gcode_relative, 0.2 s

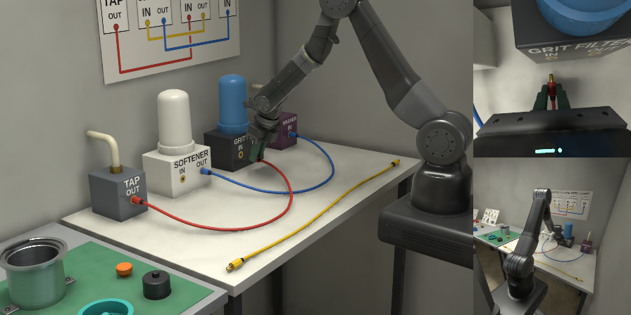R 644 45 57, 34 1 -94, 5 -100 1, 16. Camera -518 1388 640, 65 -70 -31, -74 -67 -3

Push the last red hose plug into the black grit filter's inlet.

G91 G1 X5.3 Y-0.3 Z-0.8 A0.0 B0.2 C0.5 S0.3
